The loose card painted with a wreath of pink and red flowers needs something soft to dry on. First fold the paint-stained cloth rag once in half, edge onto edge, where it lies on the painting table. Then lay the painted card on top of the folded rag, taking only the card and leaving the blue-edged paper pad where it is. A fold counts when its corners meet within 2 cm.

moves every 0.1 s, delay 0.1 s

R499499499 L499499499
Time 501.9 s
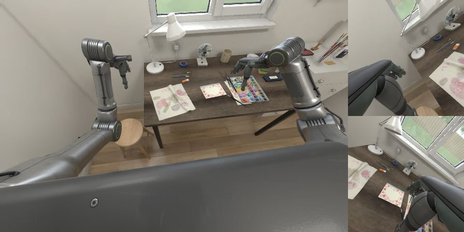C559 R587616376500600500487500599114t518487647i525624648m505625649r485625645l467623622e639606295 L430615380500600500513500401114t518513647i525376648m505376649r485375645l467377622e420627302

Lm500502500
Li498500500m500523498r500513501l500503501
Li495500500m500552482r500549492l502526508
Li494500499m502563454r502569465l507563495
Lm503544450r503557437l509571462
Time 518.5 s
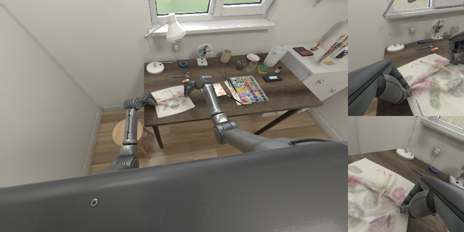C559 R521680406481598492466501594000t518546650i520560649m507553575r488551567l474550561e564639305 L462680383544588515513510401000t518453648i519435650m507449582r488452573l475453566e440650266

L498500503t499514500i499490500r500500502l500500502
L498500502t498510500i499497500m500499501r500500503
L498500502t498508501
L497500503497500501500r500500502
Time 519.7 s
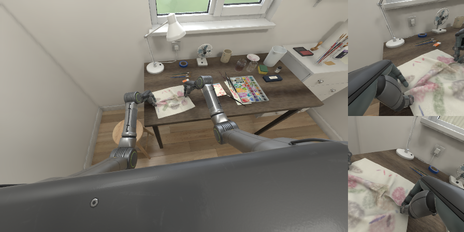C559 R521680405481598492466501594000t518546650i520560649m507553575r488551567l474550561e564639305 L461680386541591503513497401014t518468649i518425649m508448588r488453579l475453571e438646275

L502503496i500504500
L502504495498500499500t500496500i500505500
L503504495t500496500i500505500
L503504494498500500500i500506500
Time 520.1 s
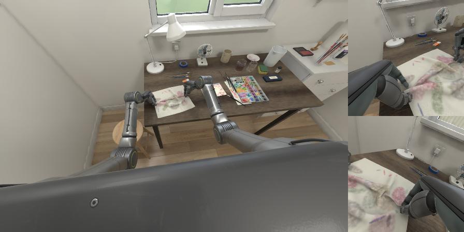C559 R521680405481598492466501594000t518546650i520560649m507553575r488551567l474550561e564639305 L461680386541591502514496401005t518460648i518426650m508448588r488453579l475453571e438646275

L503504494t500496500i501507500
L503504494t500496500i501507499
Lt500496500i501508499
Lt500496500i501507499
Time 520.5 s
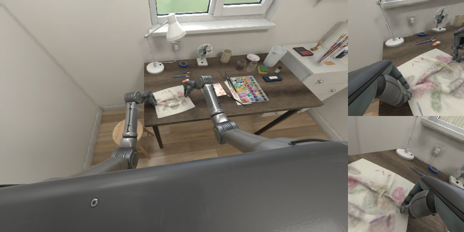C559 R521680405481598492466501594000t518546650i520560649m507553575r488551567l474550561e564639305 L462680384541591501514495401000t518456648i519432650m508448588r488453579l475453571e439647274

Lt500495500i501506500
Lt500495500i501507499
Lt500494499i501507498
Lt500491497i501510497
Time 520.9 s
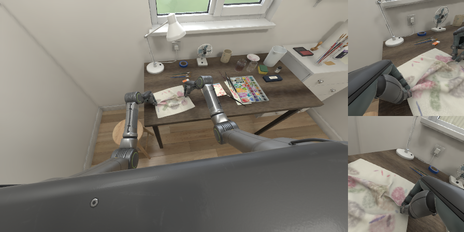C559 R521680405481598492466501594000t518546650i520560649m507553575r488551567l474550561e564639305 L462680384541591501514495401000t518453649i520436650m508448588r488453579l475453571e439647274

Lt502475490i504525490m500500497r500499497l500500498
Lt504461482i507538481m500500496r500500496l501500497
Ri508461477 Lt505456478i508542476m500500496
Lm500500496r500500497l501499497
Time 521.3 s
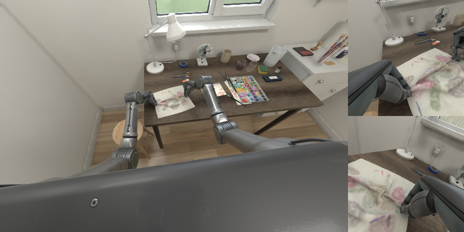C559 R521680405481598492466501594000t518546650i520560649m507553575r488551567l474550561e564639305 L462680384541591500514494401000t518453649i520437650m508448586r488452576l475453569e439647274

Lm500500496r500500497l501499497
Li508542476m500500496r500500497l501499497
R501500499 L500500499m500500496r500499497l500500497
R501494499 L500494499m500500496r500499497l500500497
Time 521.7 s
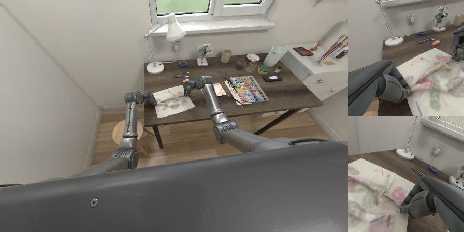C559 R521680405481598492466501594000t518546649i520560649m507553575r488551567l474550561e564639305 L462680384541591500514494401000t518452649i520437650m508448581r489452572l475452565e439647274

R500488499 L500488499m500500497r499499497
R500483499 L501483499m500499497r499499497l500499498
R500483498t505539482i507467482m500500499r500501499l500501499 L501483498t504464483i507536482l500499498
Rt503531487i505474488m500501498r500501498 Lt503471488i505528487m500499497r500499497l500499498
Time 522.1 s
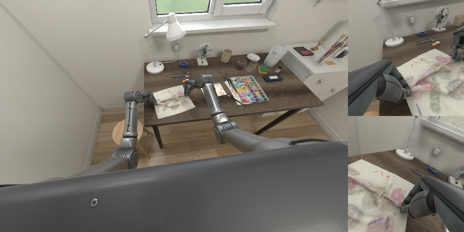C559 R521677405481598492466501594000t518546649i520560649m507553575r488551567l474550561e564639305 L462677383541591500514494401000t518452649i520437650m508447576r488451569l475452562e440646273

Rt502524491i503480492 Lt502478492i504522491m500499498r500499498l500499498
Ri504480492 Lr500498499l500499499
Rm500500501r500500501
R499498499i502480491 Lm500500501
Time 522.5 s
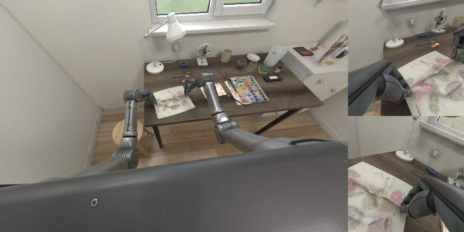C559 R521675405481598492466501594000t518546650i522560649m507554573r488552565l473551560e565639305 L462675383541591500514494401000t518452649i519437650m508446573r488450566l474450560e440646274

Rl501499501
Rt503525491 Ll500500501
hold
hold
hold
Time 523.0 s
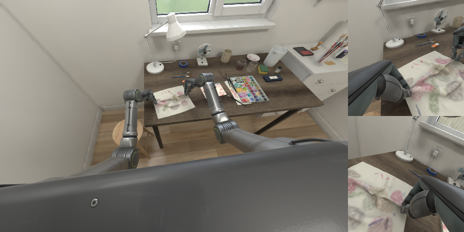C559 R521675405481598492466501594000t517546649i520562650m507554574r488552567l474550560e565639305 L462675383541591500514494401000t518452649i519437650m508446574r488449566l473450560e440646274

hold
hold
hold
hold
hold
hold
hold
hold
hold
hold
hold
hold
hold
R500499499
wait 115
L499497499
L499492499
L499486500
L500482500
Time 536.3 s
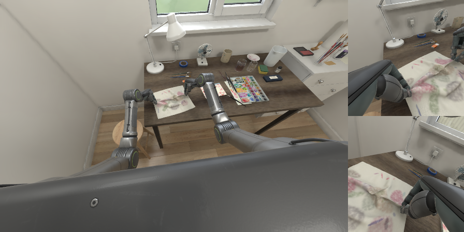C559 R521675405481598492466501594000t517546649i520562650m507554574r488552567l474550560e565639305 L462674383541591500514494401000t518453649i520437650m508446574r488449566l473450560e440646274

L500482499
L500487499
hold
hold
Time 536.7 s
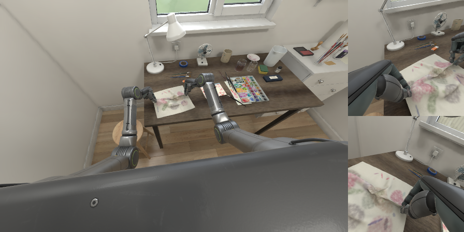C559 R521675405481598492466501594000t517546649i520562650m507554574r488552567l474550560e565639305 L462669383541591500514494401000t518453649i520437650m508446574r488449566l473450560e440646276

hold
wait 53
L500501497
L501503495501500499500
L502508493502500498500
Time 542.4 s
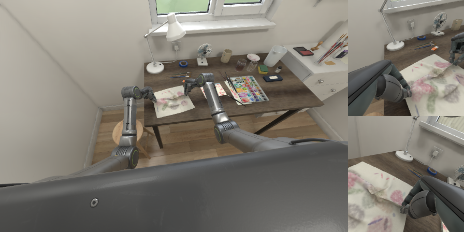C559 R521675405481598492466501594000t517546649i520562650m507554574r488552567l474550560e565639305 L462669383541591500514494401000t518453649i520437650m508446574r488449566l473450560e440645276

L503512491
L503515490503500498500
L503515490
L502513492503500499500
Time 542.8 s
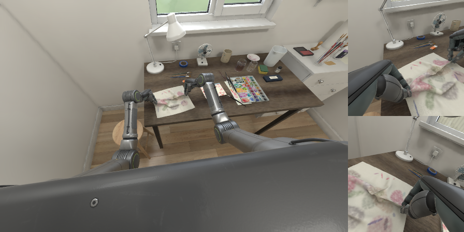C559 R521675405481598492466501594000t517546649i520562650m507554574r488552567l474550560e565639305 L463673381543590502513496401000t518453649i520437650m508446574r488449566l473450560e441647272

L501508494502500499500i504521492
L500505496t501486495i502513495m500501503r500501502l501501502
Lt501502498i500496499m500502509r500501504l501501504
L500500499t500513499i498482501m500501508r500503509l501504507
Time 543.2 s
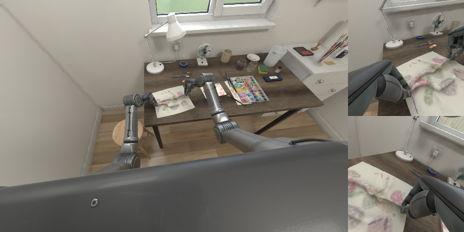C559 R521675405481598492466501594000t517546649i520562650m507554574r488552567l474550560e565639305 L464676379543590504513498401000t518453649i519437650m508447576r488450568l474451562e442649268

Lt500515499i498484499m500501509r500502506l501502508
Lt500513500m500500506
Lt500505500i500497499m500501504r500500502l501500502
Lm500500502r500500502l500500501
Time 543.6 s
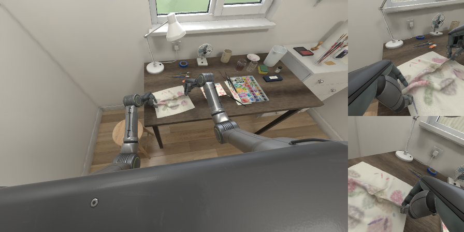C559 R521675405481598492466501594000t517546649i520562650m507554574r488552567l474550560e565639305 L464676379544590504513498401015t518467648i518421649m508448587r488452575l475453570e442649268

Lr500500502
Lr500500503l500500501
Lr500500502
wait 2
L499499501
L499499504
L498501507500500501500
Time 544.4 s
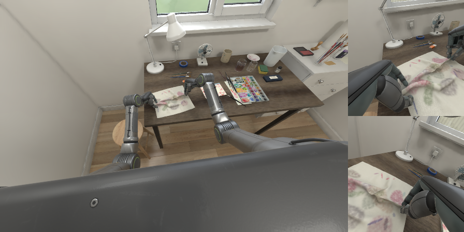C559 R521675405481598492466501594000t517546649i520562650m507554574r488552567l474550560e565639305 L464676379544590504513498401016t518468648i518421649m508448589r488452578l474454571e442649268

L498504509500500502500
L498508507
L499510504500500502500
L499509501
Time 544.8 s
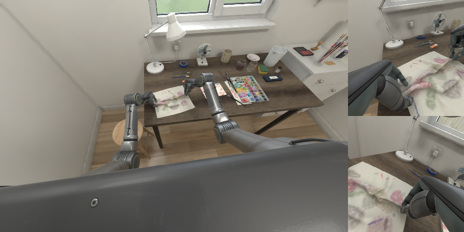C559 R521675405481598492466501594000t517546649i520562650m507554574r488552567l474550560e565639305 L463678382542591504513498401016t518468648i518421649m508448589r488452578l474454571e441648270

L500506500
L500503499500500501500
Lt500499500
L500502499t500493499i500505499m500500498r500500499l501500499
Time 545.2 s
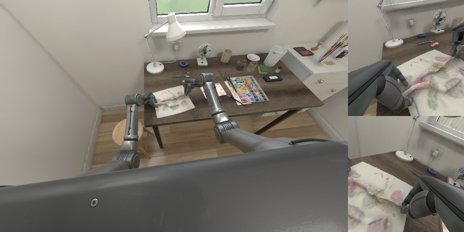C559 R521675405481598492466501594000t517546649i520562650m507554574r488552567l474550560e565639305 L463680383541591504513498401015t518468648i518421649m508448589r488452578l474454571e441648271

Lt501488497i501511497m500500496r500500496l501500497
Lt501482495i502517495
Lt502474490i504525490m500500496r500500496l501500497
Lt503472488i505526488m500500496r500500497l501499497
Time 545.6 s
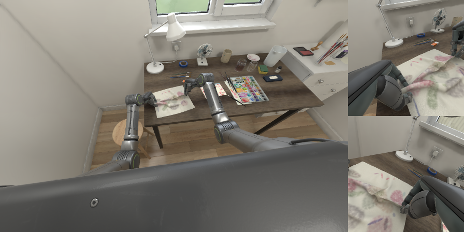C559 R521675405481598492466501594000t517546649i520562650m507554574r488552567l474550560e564639305 L463680383541591504513498401000t519456645i519432646m508448585r488452575l475454569e441648271

Lt502481492i503517493m500500496r500500497l501499497
Lt501488496i502511497m500500496r500500497l500499497
Lt500492498i501507498m500500496r500499497l500500497
Lt500491498i501508498m500500496r500499497l500500497
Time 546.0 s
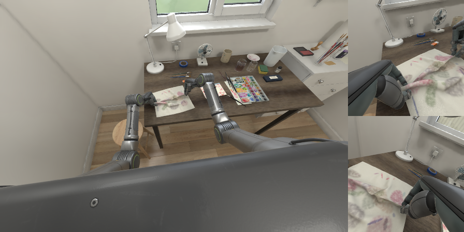C559 R521675405481598492466501594000t517546649i520562650m507554574r488552567l474550560e565639305 L463681383541591504513498401000t519453645i520435646m508448580r489452572l475453565e441648271

Lt500490497i501509497m500500497r499499497l500499497
Lt501489497i502510497m500499497
Lt501485495i502514495r499499498
L499500499501500500500t502483494i503516494r500498499l500499499
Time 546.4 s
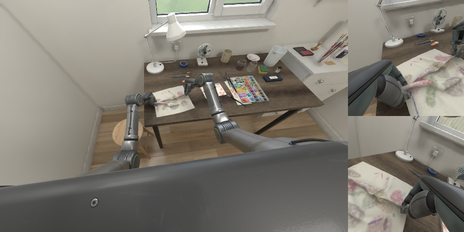C559 R521675405481598492466501594000t517546649i520562650m507554574r488552567l474550560e565639305 L463680383541591504513498401000t519453646i520435647m508448576r488451568l475452561e441648271

L498499498506500498500t502479491i504520491
L498499497510500497500l500499500
L498499497512500496500t500488495i500511495m500501504r500501502l501501502
L498498498512500496500t497502500i493498500m499501510r500501505l501502507
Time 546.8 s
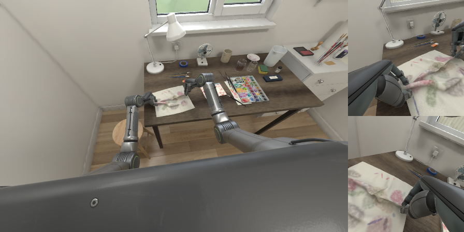C559 R521675405481598492466501594000t517546649i520562650m507554574r488552567l474550560e564639305 L463680382542590508513502401000t521452646i526436647m508447575r488450567l474451561e441649268

L498498501t498511502i493490502m499500510r500502507l501502505
L498499503t500512502i496489502m500500508l500501507
L499499504t499512503m500500503l500501505
L500500503t499510502i499497500m500500502r500500502l500501503
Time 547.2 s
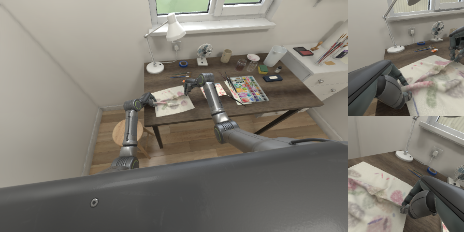C559 R521675405481598492466501594000t517546649i520562650m507554574r488552567l474550560e565639305 L462680383545588517513512402003t519458647i519428649m507448586r488452574l475453567e440650265

L500500503m500500502r500500502l501500502
L500501502t499508501r500500502
Lr500500503
Lt499505501i500501500
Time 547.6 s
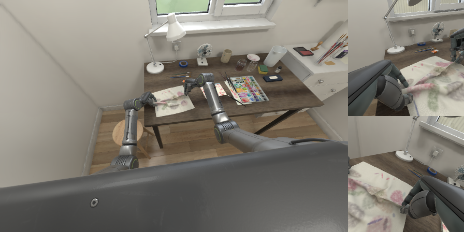C559 R521675405481598492466501594000t517546649i520562650m507554574r488552567l474550560e565639305 L462679385545588517513512402010t518464648i518425649m508448588r488452576l475454571e440650266

Lt498504501
hold
hold
L500503499496497500500
L499503500493494501500t499503501
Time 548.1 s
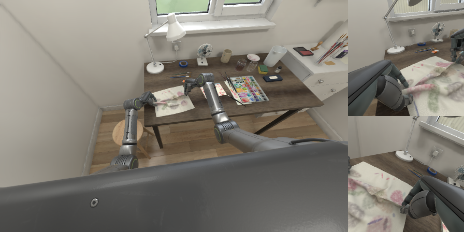C559 R521675405481598492466501594000t517546649i520562650m507554574r488552567l474550560e564639305 L462679385545588517513512402011t518465648i518426649m508448589r488452578l475453571e439650266

L499505500490492501500
L499506500489491501500t498502501
hold
L500505499495496501500t499500500
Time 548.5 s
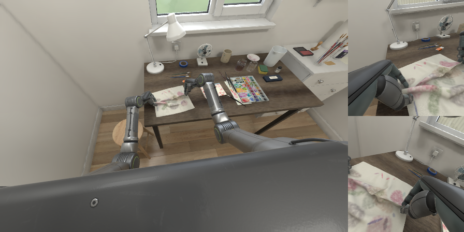C559 R521675405481598492466501594000t517546649i520562650m507554574r488552567l474550560e564639306 L462680386543589512522502402010t519464648i518426649m508448589r488452579l475453571e441649269

Lt499495500i500504500
L500505499t499494499
L500504500i500504500
L500504502t499493499i500504500
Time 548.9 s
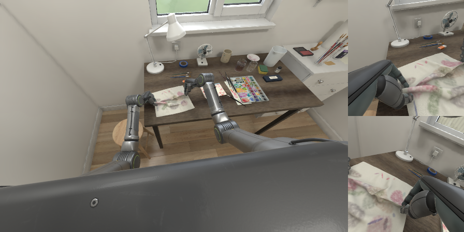C559 R521675405481598492466501594000t517546649i520562650m507554574r488552567l474550560e564639306 L462680386543590510524499403006t519463649i519429649m508448589r488452579l475453571e442648271

Li501504500
L499504502i501504500
Lt498494499i500504500
L499504501i500504500
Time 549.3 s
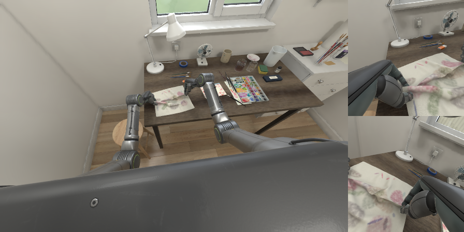C559 R521675405481598492466501594000t517546649i520562650m507554574r488552567l474550560e564639306 L462680386543590510524499403002t520460649i520434649m508448589r488452579l475453571e441648271

Lt498493499i500505500
Li501505500
Lt498494500i501505499
Lt498494500i501505499
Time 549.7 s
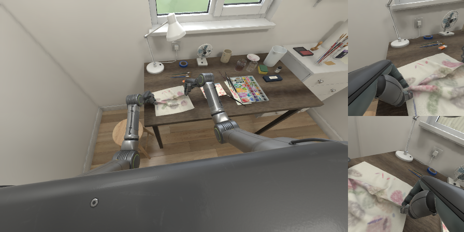C559 R521675405481598492466501594000t517546649i520562650m507554574r488552567l474550560e564639306 L461680387543590510524499403000t520457649i520438650m508448589r488452579l475453571e441648271

Lt497496499i500503499
Lt499482493i503517493m500500498r500500498l500500498
Lt501468486i506531485m500500496r500500496l500500497
Lt503458479i508540477l501500497
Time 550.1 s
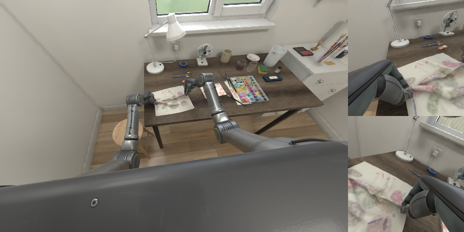C559 R521675405481598492466501594000t517546649i520562650m507554574r488552567l474550560e564639306 L461680387543590510524499403000t521456649i521440649m508448588r488452577l475453570e441648272

Lm500500496r500500497l501499497
Li508539477m500500496r500500497l501499497
Lm500500496r500500497l500500497
R499498500 L500502500m500500496r500500497l500500497
